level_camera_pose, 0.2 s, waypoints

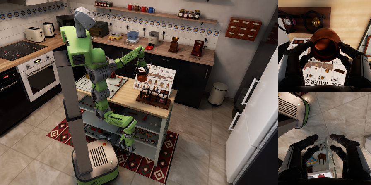R -28 1038 761, -6 100 -8, 78 0 -63, 31, tips 18 -24 147, 18 23 146, -18 24 147, -18 -24 146. L 84 854 1547, 14 99 3, -92 12 37, 65, tips 19 42 146, 18 -39 147, -18 -39 146, -18 43 147. Base. Camera 1109, 3 58 82, 100 -6 0
R493760440494600492578500437031t500500500i500500500m500500500r500500500 L521714637514599503408512537065t500500500i500500500m500500500r500500500 B500500500

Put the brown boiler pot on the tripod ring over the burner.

R493759440494600492578500437031i500499500 L529718624507599507412503548050t500482497i500531492m500532492r500464491
